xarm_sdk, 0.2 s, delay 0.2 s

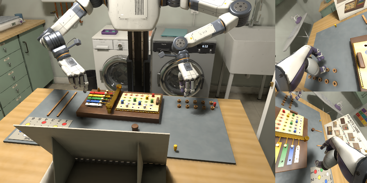R 558 -180 1022, 0 1 -100, 54 84 0, 30, tips 15 16 124, 15 77 125, 6 44 74, -10 40 66, -22 39 59. L 440 280 957, 1 0 -100, -89 -46 0, 25, tips 15 -27 124, 23 -67 126, 6 -67 125, -10 -40 66, -21 -39 60. Base. Camera 1417 181 1490, -87 -11 -48, -12 99 -2
right.set_servo_cartesian([558.4, -180.5, 1021.9, 179.7, -0.2, 147.5])
right.set_gripper_position(264)
right.move_thumb(15.4, 15.7, 123.8)
right.move_index(15.1, 77.5, 125.1)
right.move_middle(6.4, 43.7, 74.0)
right.move_ring(-9.7, 40.0, 66.0)
right.move_little(-21.6, 38.9, 59.3)
left.set_servo_cartesian([439.6, 279.9, 957.0, -179.9, -0.3, -62.9])
left.set_gripper_position(219)
left.move_thumb(14.8, -26.8, 124.0)
left.move_index(23.2, -66.5, 125.8)
left.move_middle(6.3, -66.6, 125.4)
left.move_ring(-9.7, -39.9, 65.7)
left.move_little(-21.3, -38.9, 59.5)
base.move(0.0, 0.0, 0.0)

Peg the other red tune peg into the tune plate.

right.set_servo_cartesian([558.6, -180.6, 1022.0, 179.8, -0.2, 147.5])
right.set_gripper_position(261)
right.move_thumb(15.8, 15.7, 123.9)
right.move_middle(6.5, 43.4, 73.3)
right.move_ring(-9.8, 40.2, 65.9)
right.move_little(-21.4, 39.3, 59.2)
left.set_servo_cartesian([420.0, 362.0, 953.5, -179.9, -0.1, -53.5])
left.set_gripper_position(221)
left.move_thumb(14.8, -26.9, 123.9)
left.move_index(23.2, -66.9, 125.7)
left.move_middle(6.3, -66.9, 125.5)
left.move_ring(-9.8, -40.0, 65.6)
left.move_little(-20.9, -39.0, 59.0)
base.move(0.0, -0.1, 0.0)
